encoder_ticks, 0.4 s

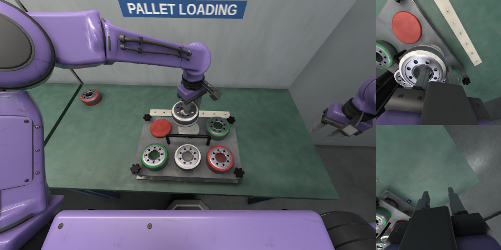R joints 147 105 48 117 -43 -138 103, 372 -471 193, 0 0 -100, -56 -83 0, 48. L joints 134 0 46 88 -15 -73 114, 482 -16 202, 0 1 -100, 63 -78 -1, 39. Torso joints 803. Base. Head 0 57. Camera 120 -2 645, 54 0 -84, 0 -100 0
3716,3245,2596,3383,1560,479,3222,48,3578,2047,2574,3048,1874,1214,3344,39,803,0,0,2048,2048,2699

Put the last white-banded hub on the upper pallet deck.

3716,3248,2598,3384,1561,477,3223,48,3522,1992,2541,3042,1832,1306,3349,28,803,0,0,2048,2049,2699
